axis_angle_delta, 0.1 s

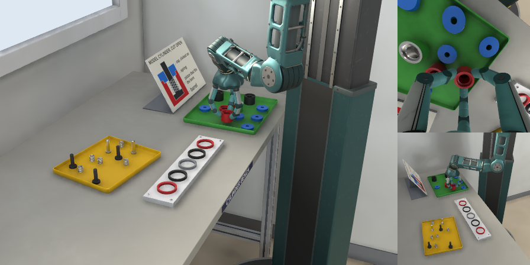R 2 -299 864, 0 0 -100, 88 48 0, 33, tips 0 -24 152, 22 13 152, -22 13 152. Base. Camera 1043 892 1576, -55 -71 -45, -79 61 1

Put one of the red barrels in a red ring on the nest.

position: 1.3 0.8 1.9; rotation: 0.03 -0.13 0.99 0.2; gripper: 1.9; thumb: 0.0 1.2 -0.5; index: -1.4 -0.8 -0.6; middle: 1.5 -0.8 -0.7
base: 0.0 0.0 0.0
